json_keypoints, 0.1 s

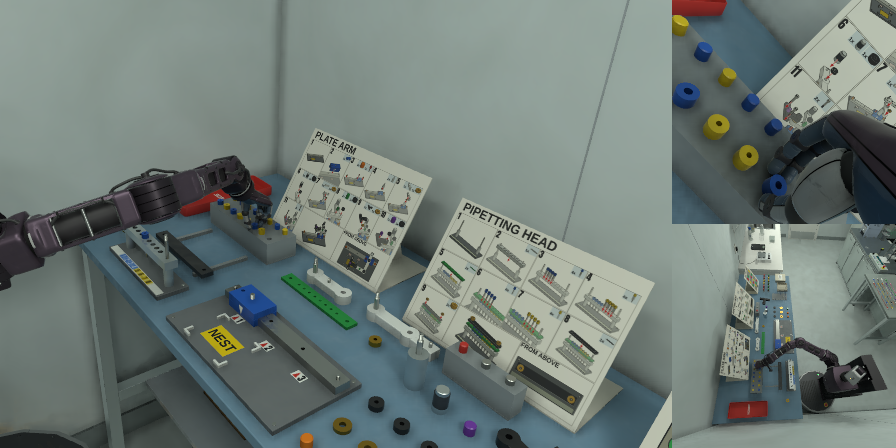R 671 -186 73, 0 0 -100, 100 5 0, 16, tips 13 25 105, 20 53 106, 6 53 106, -8 34 55, -18 33 50. Base. Camera -198 -1293 800, 65 61 -45, 71 -70 7
{"arm": {"points": [670.3, -186.4, 193.0, 652.7, -187.1, 72.9, 688.5, -185.3, 73.0], "thumb": [13.1, 24.9, 104.5], "index": [20.4, 53.4, 105.5], "middle": [5.6, 53.2, 105.8], "ring": [-8.1, 34.3, 55.1], "little": [-18.1, 32.5, 49.9]}, "base": [0.0, 0.0, 0.000]}

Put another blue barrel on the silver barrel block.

{"arm": {"points": [670.3, -186.5, 192.8, 655.5, -187.0, 72.8, 685.6, -185.5, 72.8], "thumb": [13.1, 30.9, 102.5], "index": [19.4, 50.4, 104.5], "middle": [5.6, 49.2, 103.8], "ring": [-8.1, 34.3, 53.1], "little": [-17.1, 32.5, 47.9]}}
